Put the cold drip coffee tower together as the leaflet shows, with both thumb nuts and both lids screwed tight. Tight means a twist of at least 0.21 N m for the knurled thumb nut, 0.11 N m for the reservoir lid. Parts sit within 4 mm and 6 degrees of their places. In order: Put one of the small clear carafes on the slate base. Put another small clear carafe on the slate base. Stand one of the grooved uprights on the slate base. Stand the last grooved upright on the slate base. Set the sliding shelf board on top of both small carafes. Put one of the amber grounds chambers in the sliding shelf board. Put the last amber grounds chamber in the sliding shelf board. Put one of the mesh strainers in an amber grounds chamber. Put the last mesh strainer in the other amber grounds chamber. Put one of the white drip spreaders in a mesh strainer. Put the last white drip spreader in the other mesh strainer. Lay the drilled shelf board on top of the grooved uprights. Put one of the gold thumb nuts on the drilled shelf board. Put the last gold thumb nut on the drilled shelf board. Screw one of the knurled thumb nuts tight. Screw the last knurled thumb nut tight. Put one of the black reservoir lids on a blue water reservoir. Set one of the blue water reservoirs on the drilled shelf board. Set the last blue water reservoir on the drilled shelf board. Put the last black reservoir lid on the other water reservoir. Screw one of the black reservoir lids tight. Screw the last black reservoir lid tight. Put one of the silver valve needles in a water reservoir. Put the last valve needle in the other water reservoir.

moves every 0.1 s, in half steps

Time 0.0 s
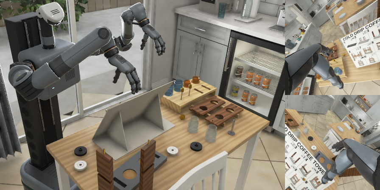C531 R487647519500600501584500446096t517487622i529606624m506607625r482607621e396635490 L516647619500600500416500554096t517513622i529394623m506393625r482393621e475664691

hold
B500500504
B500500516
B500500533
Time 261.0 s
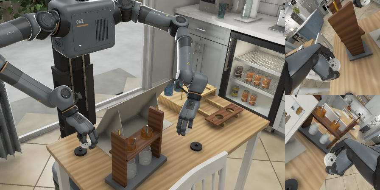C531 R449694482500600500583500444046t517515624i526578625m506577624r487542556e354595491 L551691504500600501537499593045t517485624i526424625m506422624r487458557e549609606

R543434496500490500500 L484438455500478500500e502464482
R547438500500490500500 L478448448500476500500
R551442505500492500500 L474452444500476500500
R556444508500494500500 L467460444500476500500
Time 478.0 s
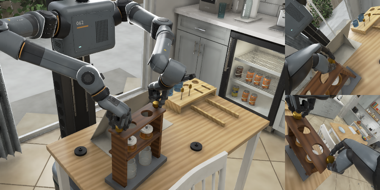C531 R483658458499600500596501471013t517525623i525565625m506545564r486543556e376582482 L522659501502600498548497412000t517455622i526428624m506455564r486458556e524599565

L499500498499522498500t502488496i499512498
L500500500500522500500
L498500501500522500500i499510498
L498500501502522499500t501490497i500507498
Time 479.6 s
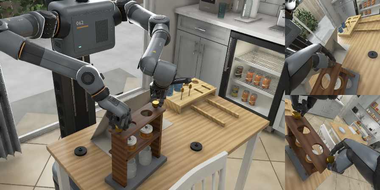C531 R483658458499600500596501471013t517525623i525565625m506545564r486543556e376582482 L523659500502600497517497402000t517449622i525439623m506455564r486458557e521596562

L499500503t499534503i502484502m500503507r500502508
Lt500533502i502481502m500501506r500500507
Lt500526500m500500506r500501505
Lt500515499m500500505r500501503
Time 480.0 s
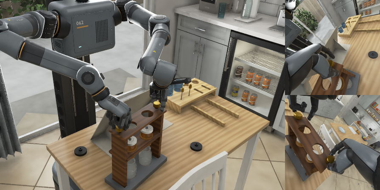C531 R483658458499600500596501471013t517525623i525565625m506545564r486543556e376582482 L523659500502600497518497402029t517483625i527420625m506456572r487459565e521596562

Lt499508499
hold
hold
hold
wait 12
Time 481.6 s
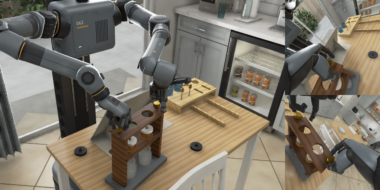C531 R483658458499600500596501471013t517525623i525565625m506545564r486543556e376582482 L523659500502600497518497402034t517488624i527419625m506456575r487460566e521596562

L498498501500494500500
L497498499498472501500
L497500499498450501500
L497500499499440503500
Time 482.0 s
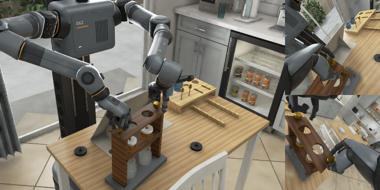C531 R483658458499600500596501471013t517525623i525565625m506545564r486543556e376582482 L523659500503600497542496409034t517488624i527419625m506456575r487460566e522597563

L497500499499438503500
L499500498499438503500
L499500498499438503500
L499500498499438503500i500502500
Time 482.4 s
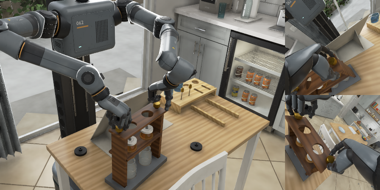C531 R483658458499600500596501471013t517525623i525565625m506545564r486543556e376582482 L522659499503600498578496438035t517489624i527417625m506456575r487460566e527599567

L499500498496438501500
L500500500498444501500
Rt502516496 L500498500499466503500i499503499
hold
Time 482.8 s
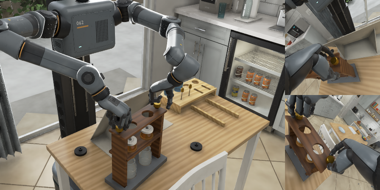C531 R483658459499600500596501471013t517525623i525565625m506545564r486543556e376582482 L522659499503600497594497466035t517489624i527418625m506456575r487460566e534600575

Li499503499
hold
hold
hold
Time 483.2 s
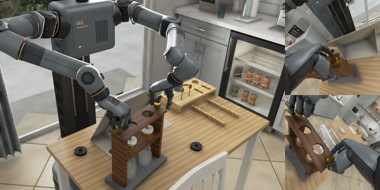C531 R483658459499600500596501471013t516525623i525565625m506545564r486543556e376582482 L522659499502600497594497466035t517489624i527419624m506456575r487460566e535600575

L500500500
Li499503501
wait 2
Lt500498500i500501500
L500500500t500496500
Li500500499
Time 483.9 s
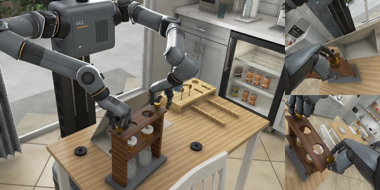C531 R483658459499600500596501471013t516525623i525565625m506545564r486543556e376582482 L522659499502600497594497466033t517487624i527419625m506456575r487460566e535600575

Lt500496500
Lt500496500
hold
Lt500496500
Li500500501
Lt500497500
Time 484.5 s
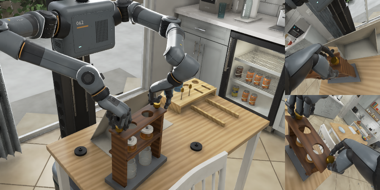C531 R483658459499600500596501471013t516525623i525565625m506545564r486543556e376582482 L522659499502600497594497466027t517480624i527417625m506456575r487460566e535600575

Lt500497500
Lt500497500i500500499
Lt500496500i500500499
hold
Lt500496500
Lt500497500i500500501
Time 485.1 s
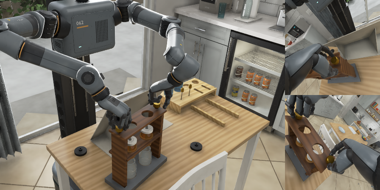C531 R483658459499600500596501471013t516525623i525565625m506545564r486543556e376582482 L522659499503600497594497466022t517475624i527417624m506456575r487460566e535600575

Lt500496500
Lt500497500
Lt500497500i500499500
Lt500497500
Lt500497500
Lt500497500
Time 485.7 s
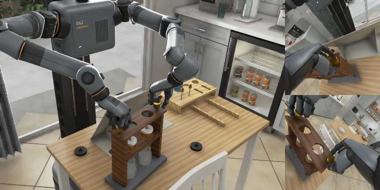C531 R483658458499600500596501471013t516525623i525565625m506545564r486543556e376582482 L522659499503600497594497466017t517469624i527415625m506456575r487460566e535600575

Lt500497500
Lt500497500
Rt504516496 Lt500497500
Lt500497500
Lt500497500
Lt500496500
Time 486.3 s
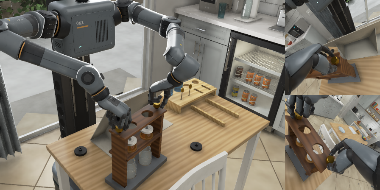C531 R483658458499600500596501471013t517525623i525565625m506545564r486543556e376582482 L522659499502600497594497466011t517464624i527415625m506456575r487460566e535600575

hold
Lt500496500
Lt500496500
Lt500499500
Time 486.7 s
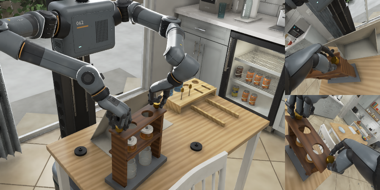C531 R483658458499600500596501471013t517525623i525565625m506545564r486543556e376582482 L522659499502600497594497466007t517460624i527415625m506456575r487460566e535600575

Lt500493497i499509499m500500499r500500499
Lt502483492i499520497m500500497r500500497
Lt504473487i498530494
Lt504474486i497529493m500500497r500500497
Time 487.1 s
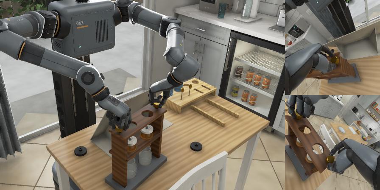C531 R483658458499600500596501471013t517525623i525565625m506545564r486543556e376582482 L522659499502600497594497466001t516456622i527420625m506456572r487460564e535600575

L501498502t505473487i498530493m500500497r500500497
Lm500500497r500500497
Lt506474487m500500497r500500497
Lm500500497r500500497
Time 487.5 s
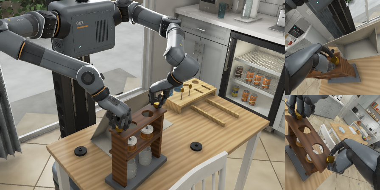C531 R483658458499600500596501471013t517525623i525565625m506545564r486543556e376582482 L522659499502600497594497466000t514455622i527420625m506456568r487460560e535600575

hold
Lm500500497r500499498
hold
hold
L500498500500500500500m500499498r500499499
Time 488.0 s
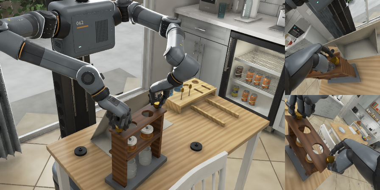C531 R483658458499600500596501471013t517525623i525565625m506545564r486543556e376582482 L522659499502600497594497466000t514455622i527420625m506456564r487459557e535600575

hold
hold
hold
hold
hold
hold
L501498502500500500500
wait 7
L500498500500500500500
hold
hold
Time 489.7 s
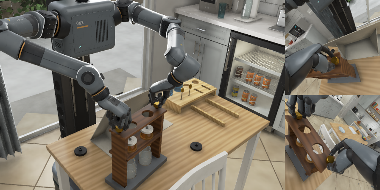C531 R483658458499600500596501471013t517525623i525565625m506545564r486543556e376582482 L522659499502600498594497467001t514455622i527421625m506455563r487458557e535600575

hold
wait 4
L501498502500510500500
L501498502499518498500
L500498500499522498500
